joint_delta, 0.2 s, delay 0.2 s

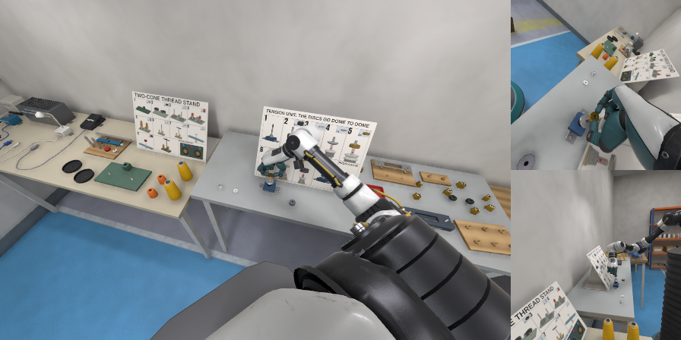R joints 5 44 104 69 -76 -37, 427 -349 83, -3 2 -100, 67 74 0, 8, tips 18 30 107, 18 61 108, 6 45 64, -10 42 57, -21 41 53. Torso joints 440. Base. Head -32 50. Camera 57 -46 688, 54 -34 -77, -53 -85 0

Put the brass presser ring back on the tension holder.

R500495493497502493492t500502498i501495498m500500500r500500500l500500500 B500500500
